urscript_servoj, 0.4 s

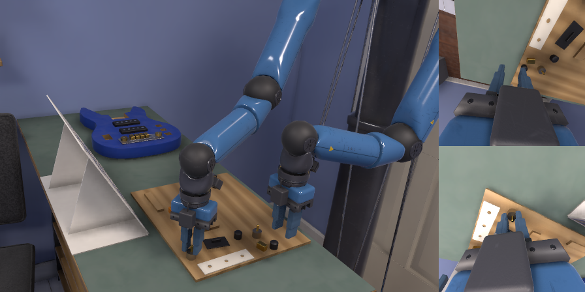R joints -9 34 48 0 -82 -9, 619 -132 43, 0 0 -100, 30 -95 0, 18. L joints -25 15 90 0 -105 12, 484 29 109, 0 -1 -100, -22 -98 1, 32. Torso joints 819. Base. Camera 1237 394 652, -73 -56 -40, -63 77 7
servoj([-0.1535, 0.5967, 0.8390, 0.0021, -1.4326, -0.1492]) # right
rq_move(207) # right
servoj([-0.4296, 0.2605, 1.5772, 0.0067, -1.8392, 0.2093]) # left
rq_move(169) # left
set_torso([0.819])
set_base([0.000, 0.000, 0.0000])

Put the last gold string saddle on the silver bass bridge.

servoj([-0.1533, 0.5993, 0.8321, 0.0023, -1.4292, -0.1494]) # right
rq_move(255) # right
set_base([0.000, 0.000, 0.0003])
